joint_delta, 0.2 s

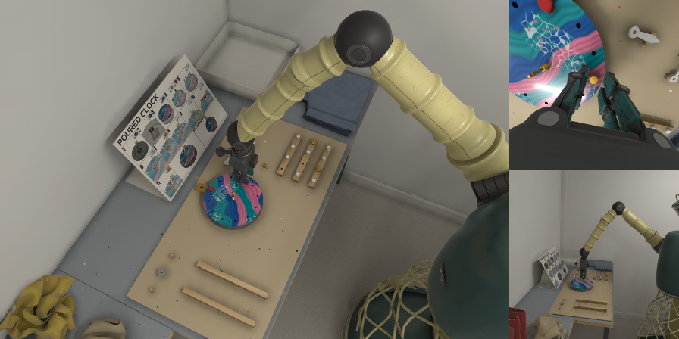R joints 131 14 -3 100 -14 -31 19, 749 -357 75, 0 0 -100, -32 -95 0, 27. Torso joints 669. Base. Camera 616 369 1336, 7 -51 -86, -99 -11 -1

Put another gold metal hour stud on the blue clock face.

R524504491526497504497500 B500500500
